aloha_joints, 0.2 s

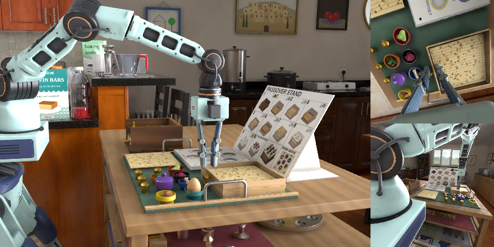R joints 49 56 45 71 -39 68 -95, 584 -258 86, 0 0 -100, 100 4 0, 18. Torso joints 377. Base. Camera 277 -1269 376, 22 96 -17, 97 -23 1
[0.857, 0.976, 0.782, 1.246, -0.680, 1.183, -1.659, 0.13, 0.377, 0.000, 0.000, 0.000]

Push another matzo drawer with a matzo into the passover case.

[0.851, 0.999, 0.766, 1.255, -0.691, 1.150, -1.651, 0.13, 0.377, 0.000, 0.000, 0.000]
